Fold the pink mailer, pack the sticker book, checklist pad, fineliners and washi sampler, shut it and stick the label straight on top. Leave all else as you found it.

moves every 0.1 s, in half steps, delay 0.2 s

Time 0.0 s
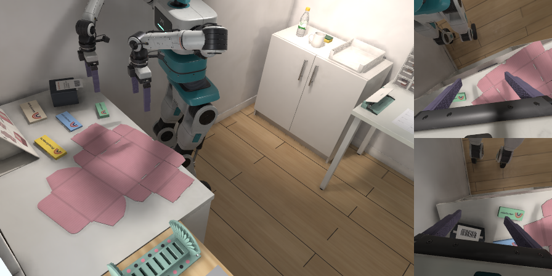C542 R390728580500600499547499412128e408621642 L454713535501600502547501412128e520625509

hold
B500500502
B500500507
B500500514
B500500521
B500500528
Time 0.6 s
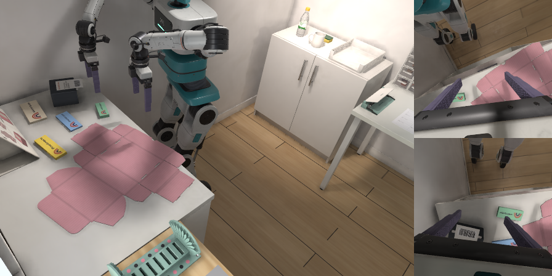C542 R391728578500600499549499413128e408621640 L456713535501600502549501413128e523625509

L502500499 B500500535
R501500498 B500500541
B500500547
B500500553
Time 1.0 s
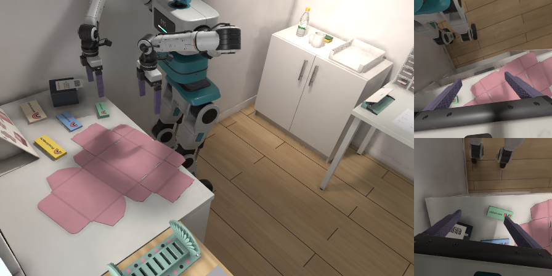C542 R397728567500600499558499418128e408621631 L467713531501600502557501418128e536625512

B500500558
B500500563
L502500499 B500500568
B500500572
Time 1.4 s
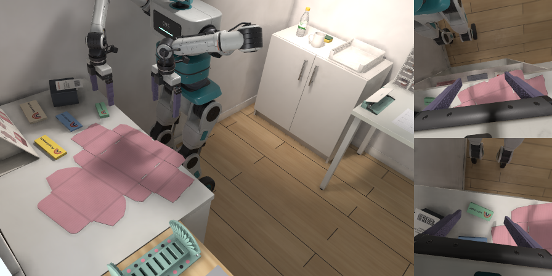C542 R411728551500600499571499430128e410621615 L485713527501600502571501429128e557625521

B500500575
B500500578
R502500499 B500500580
B500500582
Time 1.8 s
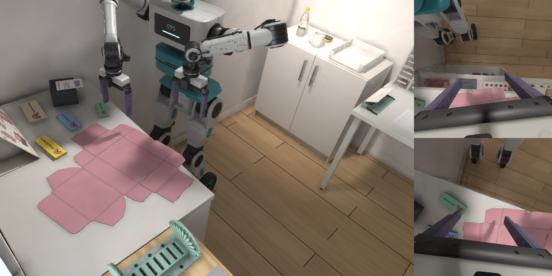C542 R432728533500600499585499447128e417621595 L510713527500600502585501447128e581625537

B500500584
B500500584
B500500584
B500500583
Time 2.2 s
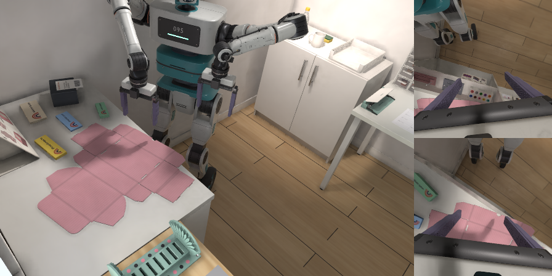C542 R460728520501600499596499471128e430621576 L537713533500600502595501470128e603625561

B500500582
B500500581
B500500578
B500500575
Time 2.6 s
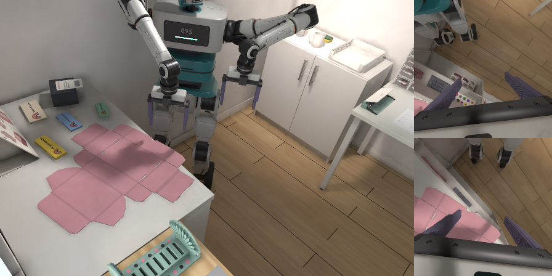C542 R490728514501600499600499495128e447621561 L561713546499600502600501495128e618625589

B500500572
B500500568
B500500563
B500500558
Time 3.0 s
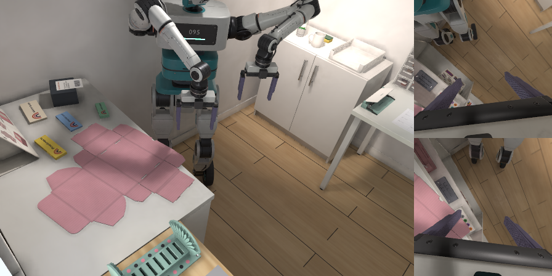C542 R517728515501600499598499517128e464621552 L579713562499600502599501517128e625625617

R498500499 B500500553
B500500547
B500500541
L499500498 B500500535
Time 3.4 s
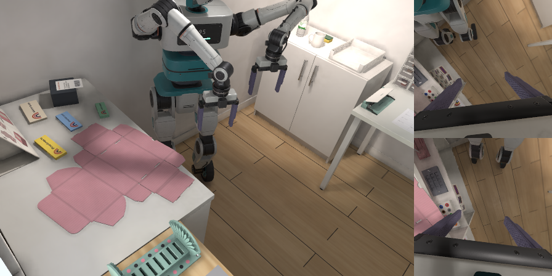C542 R536728519501600499594499533128e478621547 L590713576498600501595501533128e627625638

B500500528
B500500521
B500500514
R498500499 L498500499 B500500507
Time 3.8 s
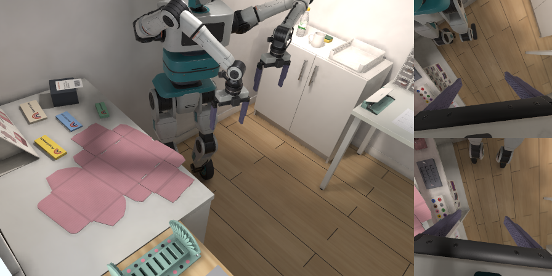C542 R546728523501600500591499541128e486621546 L595713584498600501591501541128e626625649

B503500502
B512500500
B523500500
B535500500
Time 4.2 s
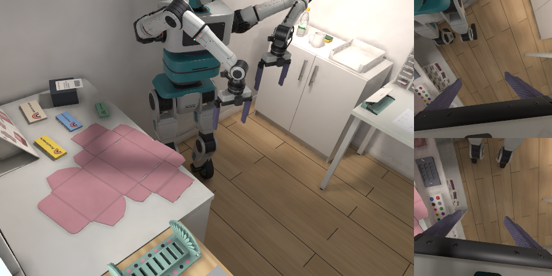C542 R548727522501600499590499543128e488621544 L596713584499600501591501542128e626625648

B545500500
B553500499
B559500499
B563500500
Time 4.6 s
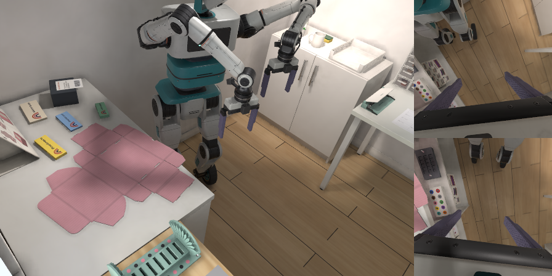C542 R556728505501600499591499542128e495621527 L604713567498600501591501542128e634625632

B565500500
B565500500
B563500500
B559500500
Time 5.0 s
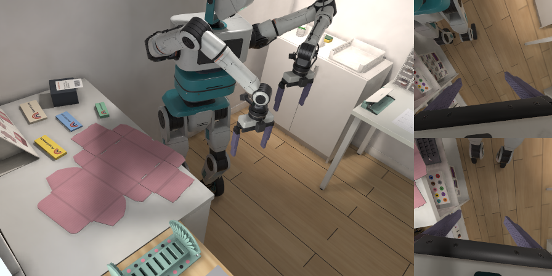C542 R568728479501600500591499542128e507621501 L616713541498600502591501542128e646625606

B553500500
B546500500
B536500500
B525500499
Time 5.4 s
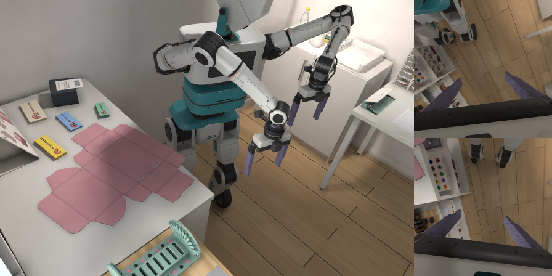C542 R578728458501600500591499542128e517621480 L626713520498600502591501542128e656625584

B514500499
B504500498
B499500493
B499500484
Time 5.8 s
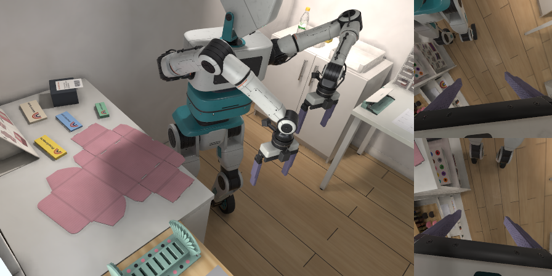C542 R581728451501600500591499542128e520621473 L629713513498600502591501542128e659625577

B500500475
B501500466
R498500499 L499500498 B501500458
B501500450
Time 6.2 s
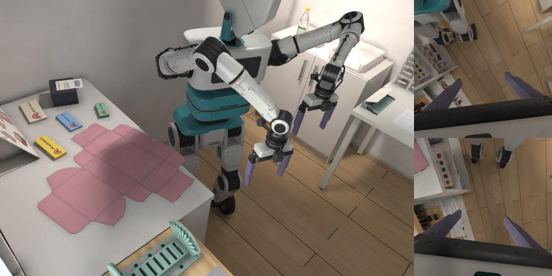C542 R572728448501600499593499536128e514621475 L625713507498600502594501535128e660625569

B500500443
B500500436
B500500431
R498500501 B500500427
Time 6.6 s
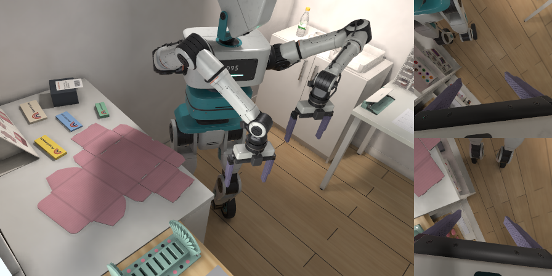C542 R552728443501600499598499519128e499621479 L614713491499600502598501519128e659625547

L499500498 B500500424
B500500421
L498500501 B500500419
B500500418
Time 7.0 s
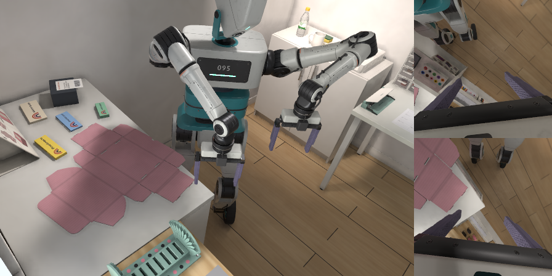C542 R524728442501600499600499496128e480621489 L595713474499600502600501496128e651625518

B500500419
B500500421
B500500424
B500500427
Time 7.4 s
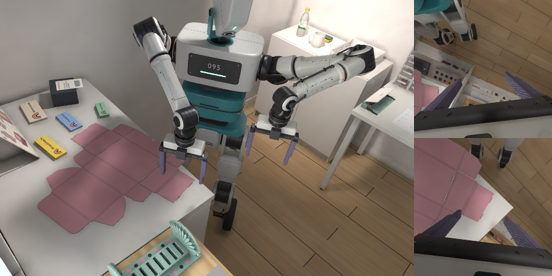C542 R494728447501600499596499472128e464621504 L572713462500600502596501471128e637625490

B500500431
B500500437
B500500443
L502500499 B500500450
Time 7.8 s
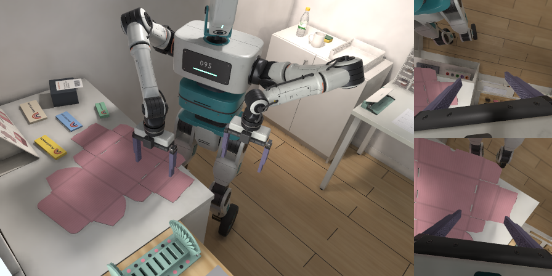C542 R471728458501600499588499452128e453621520 L549713456501600502588501452128e619625470

B500500458
R502500499 B500500466
B500500474
L502500499 B500500483
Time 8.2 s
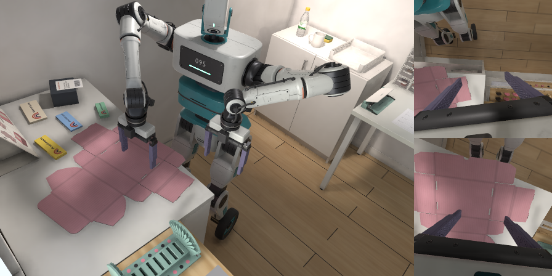C542 R458728467501600498581499441128e448621530 L535713454501600502581501441128e606625459

R501500498
hold
hold
hold
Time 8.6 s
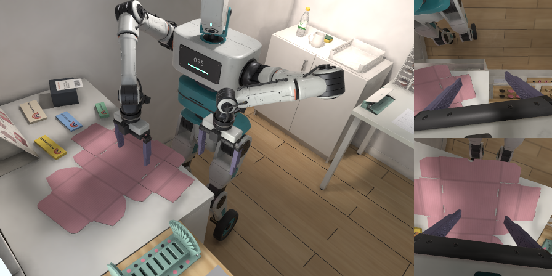C542 R455728469500600499579499439128e447621533 L532713454501600502579501438128e603625457

hold
R500502500 L500502500
R500514500e500514500 L500514500e500514500
R500532500e500532500 L500532500e500532500
R500546500e500544500 L500546500e500542500
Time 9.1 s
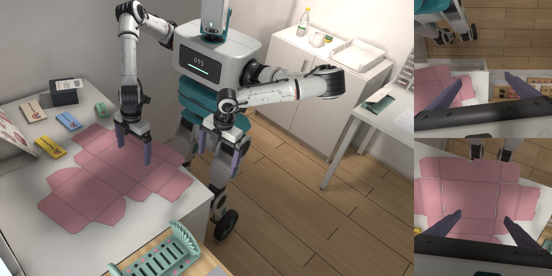C542 R455728469500600499579499439128e447622532 L532713454501600502579501438128e603626457

R500550500e499546498 L500550500e498544499
R500550500e499546498 L500550500e498544499
R500542500e500542500 L500542500e500544500
R500528500e501534504 L500528500e503538503
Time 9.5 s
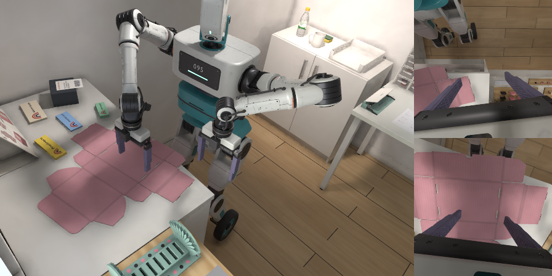C542 R455738469500600499579499439128e447632532 L532724454501600502579501438128e603635457

hold
hold
hold
hold
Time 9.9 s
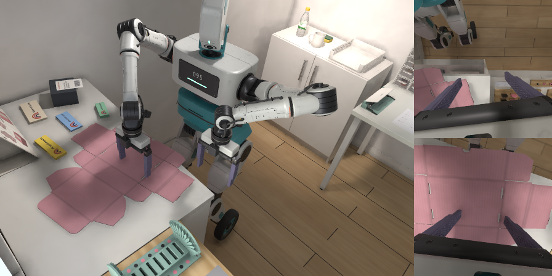C542 R455743469500600499579499439128e447636533 L532728454501600502579501438128e603640457

hold
R485496504503522482472e446522515 L548480464492488486500
R467490509505544465500e397548533 L595456432482474474500
R456490512507554459500e384562547 L612440433480468472500
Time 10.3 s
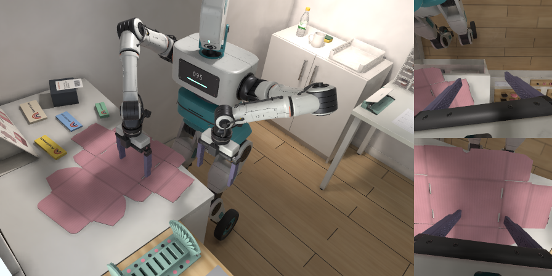C542 R455743469502600499578498438128e443638534 L533728453502600502579499439128e604640458

R460490513507554459500e396570550 L614436454483468476500
R462488513507554459500e407572555 L598438479490470486500
R460488513508554460500e421570560 L571446503496476501500
R460488511508552460500 L523468523504486522500
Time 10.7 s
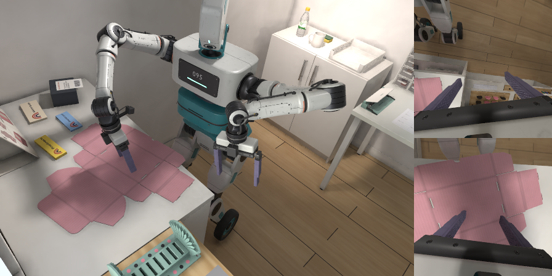C542 R447740472531595497544483412100e420652544 L556715441520598492589478460128e617642465

R460488511505552459500 L475488538510498543500
R461488511505552459500 L440496540511508555500
R462488513507552459500 L419494535510512559500
R461488511507554459500 L406488528510516559500
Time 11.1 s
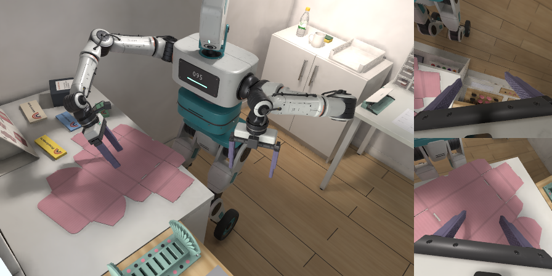C542 R438738474555582484500481402100e408663557 L558710447497600497594502466128e630664467

R458488512506552461500 L401478524509518560500
R452486515507546465500 L396470523509522560500
R450484516506538469500e486516554 L396466521508524558500
R465488510501524483500e492504531 L408470520507524548500e491530496
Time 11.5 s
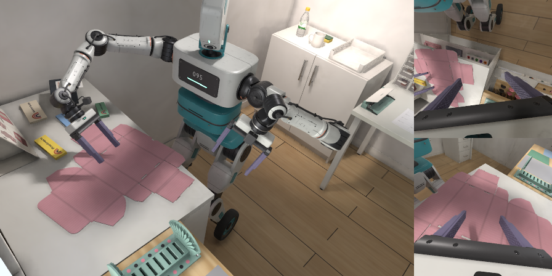C542 R429735477567565463458492410100e402669572 L537706453453588506578544456128e629689464

L422474520504522536500
R500500500500500500500 L430476518502522531500
L436478518501520527500e487488485
L443484518502520520500e465526470
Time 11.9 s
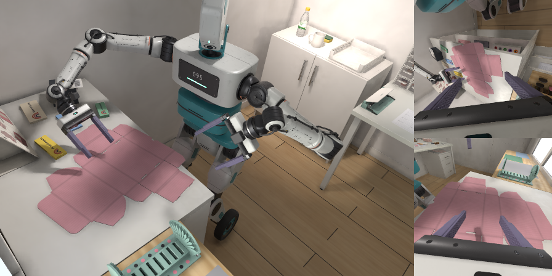C542 R424733478567558454444499417100e401670576 L518700457430568521551568447128e628689463

L448488521500520515500
L448490523499520513500
L451492524499520513500
L436494539497528511500
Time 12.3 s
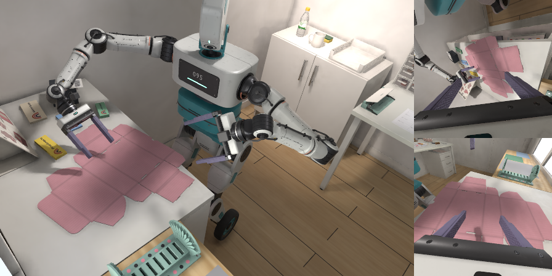C542 R424733478568558455445499417100e401670576 L506697462425558533532574441128e617697455

L412496562493540510500
L399504582485550506500
L404514593480552502462
L417524598474552495500
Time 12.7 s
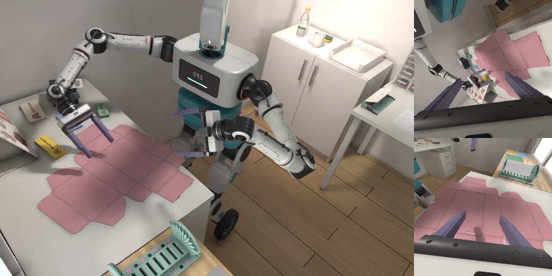C542 R424733478567558455445499417100e401670576 L490696472432554549509573433128e590706446

L430534599468550490500
L439542594461546488500
L449548585456544485500
L460550573454542484500
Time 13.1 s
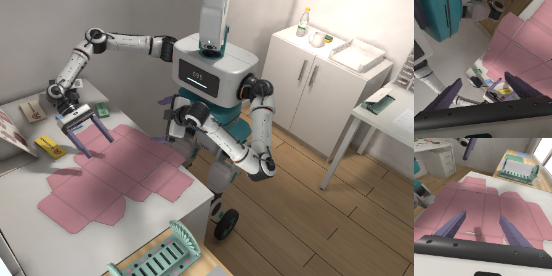C542 R424733478568558455445499417100e401670576 L473702493457569559483558420107e556701444

L468552563450538483500
L474550549448534484500e398430545
L479544537446530484500e415412547
L484540525444526487500e426402554
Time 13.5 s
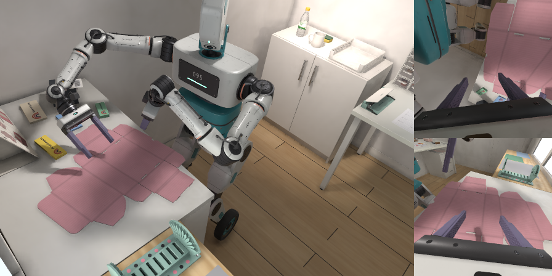C542 R424733478568558455445499417100e401670576 L464713507484591539463531412090e530687452

L485534514442526487500e432402567
L487538504456518490500e455424554
R500500500 L490548494480508495500e482474524
L493554490
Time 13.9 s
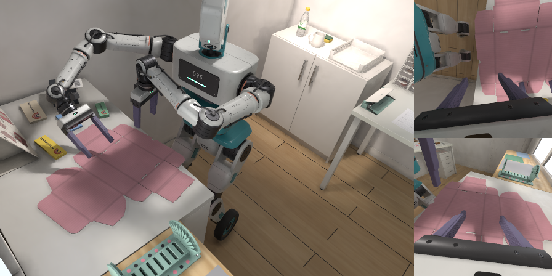C542 R424733478568558455445499417100e401670575 L461721512499600500446499416090e515668465

L495556489
L496542495
L498518499
hold
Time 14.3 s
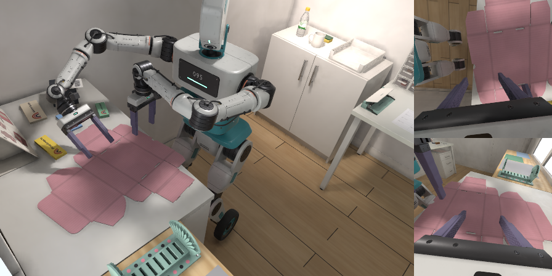C542 R424733478568558455445499417100e401670575 L459733510500600495445496417090e515672464

hold
R501504498 L500500500
R507520490 L495510504
R515540481 L489522505
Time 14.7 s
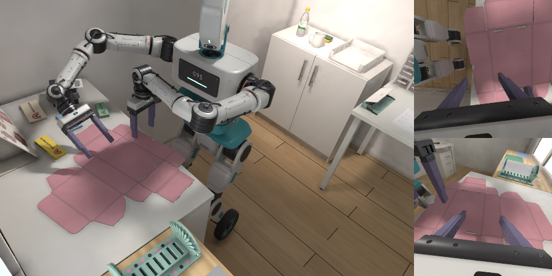C542 R424733478568558455445499417100e401670575 L459734510500600496445496417090e515672464

R521550478 L488526508
R521548478 L488526508
R513542486 L486526508
R503536495 L487524506
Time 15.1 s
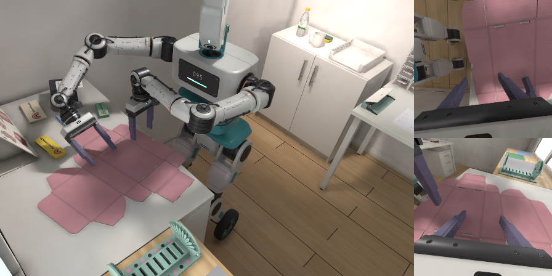C542 R428742474568558455445499416100e402675570 L456739511500600496445496417090e513675466

R498520501 L493514504
L496506501
L498502499
R499522504
